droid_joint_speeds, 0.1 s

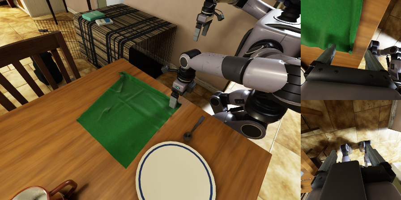R joints 103 6 -85 86 103 -97 81, 403 18 889, 0 0 -100, 0 -100 0, 94. L joints 44 123 -56 132 -77 68 19, 226 460 796, 1 -1 -100, 8 -100 1, 90. Torso joints 208. Camera 40 888 1278, 42 -51 -75, -73 -68 6

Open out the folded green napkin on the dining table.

[0.00, 0.00, 0.00, 0.01, 0.00, 0.00, 0.01, 0.00, 0.10, 0.13, 0.07, -0.26, 0.26, 0.20, -0.39, 0.04, 0.001]
